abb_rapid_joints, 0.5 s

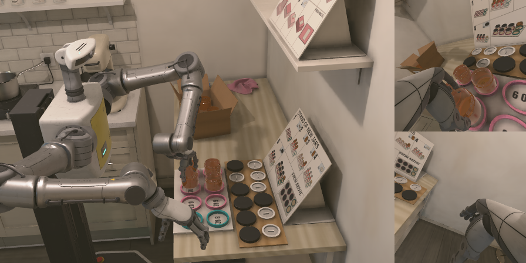R joints 83 124 -87 116 -87 48 -156, 446 -516 252, 0 0 -100, 99 -17 0, 104, tips 9 -10 133, 25 112 135, 6 113 135, -11 113 131. L joints 106 18 -102 107 -94 94 -12, 446 3 93, 5 -1 -100, -50 -87 -2, 41, tips 12 -11 134, 17 -90 135, 7 -48 67, -11 -47 60. Torso joints 717. Base. Camera 539 -1391 1101, -3 86 -50, 100 1 -5
T_ROB_R: MoveAbsJ [82.9,123.6,-87.0,116.2,-87.4,48.1,-155.6], vmax, fine, tool0;
T_ROB_R: g_MoveTo 103.7;
T_ROB_R: Set_thumb [8.8,-10.0,133.1];
T_ROB_R: Set_index [24.9,112.3,134.9];
T_ROB_R: Set_middle [6.5,112.7,135.3];
T_ROB_R: Set_ring [-11.3,113.2,131.3];
T_ROB_L: MoveAbsJ [106.2,18.3,-102.4,106.7,-93.7,93.8,-11.9], vmax, fine, tool0;
T_ROB_L: g_MoveTo 41.3;
T_ROB_L: Set_thumb [12.2,-11.5,133.9];
T_ROB_L: Set_index [16.7,-89.6,135.4];
T_ROB_L: Set_middle [7.1,-48.4,67.3];
T_ROB_L: Set_ring [-10.6,-46.9,60.2];
Set_torso [717.3];
Set_base [0.0,0.0,0.0];

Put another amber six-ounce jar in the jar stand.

T_ROB_R: Set_thumb [8.8,-9.9,133.1];
T_ROB_R: Set_index [24.9,112.2,134.9];
T_ROB_R: Set_middle [6.5,112.7,135.4];
T_ROB_R: Set_ring [-11.4,113.0,131.4];
T_ROB_L: MoveAbsJ [106.2,18.4,-102.4,107.0,-93.7,93.7,-11.7], vmax, fine, tool0;
T_ROB_L: g_MoveTo 25.8;
T_ROB_L: Set_thumb [15.2,-47.4,126.9];
T_ROB_L: Set_index [19.7,-54.5,127.4];
T_ROB_L: Set_middle [7.1,-48.4,67.2];
T_ROB_L: Set_ring [-10.6,-47.0,60.1];
Set_base [0.0,0.1,0.0];
